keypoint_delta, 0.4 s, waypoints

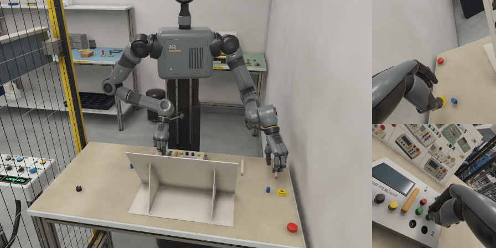R -116 801 1283, 0 100 0, -26 0 -96, 0, tips 16 44 122, 24 52 125, 6 50 123, -13 41 60. L 364 724 1029, 0 100 0, -34 0 94, 35, tips 17 -21 123, 26 -72 125, 6 -72 125, -13 -40 66. Camera 863, 0 45 89, 100 0 0

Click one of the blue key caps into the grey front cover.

R500495499506500520495500480t501483501i501513500m500515502r500499506 L500500500502500496497500504t500500500i500500500m500501500r500500500
